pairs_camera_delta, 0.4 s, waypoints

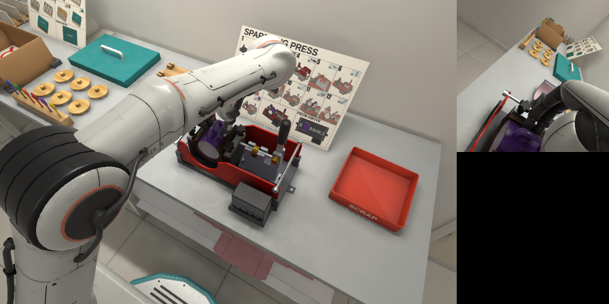R -38 -73 761, 1 58 81, -83 -44 33, 36, tips 21 38 176, 34 95 178, 9 95 178, -14 57 93, -31 55 84. Base. Camera 730, -2 -58 -81

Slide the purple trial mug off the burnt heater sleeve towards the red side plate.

position x=+0 y=+0 z=+0 rotation rx=-0.3 ry=+0.0 rz=+0.2 grip=-12 thumb thumb_x=+0 thumb_y=+6 thumb_z=+0 index index_x=+0 index_y=-6 index_z=+0 middle middle_x=+0 middle_y=-8 middle_z=+0 ring ring_x=+0 ring_y=+0 ring_z=+0 little little_x=+0 little_y=+0 little_z=+0 | base forward=+0 left=+0 turn_left=+0.1
